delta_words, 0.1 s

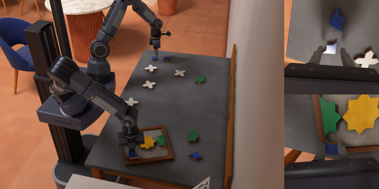R -74 1003 869, 0 100 0, 99 0 14, 30. L 67 997 1749, 0 100 0, 6 0 -100, 48. Base. Camera 1044, -2 61 79, 100 3 0

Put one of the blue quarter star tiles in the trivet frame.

R down 2 away 1 close 11 L right 0 B500500500
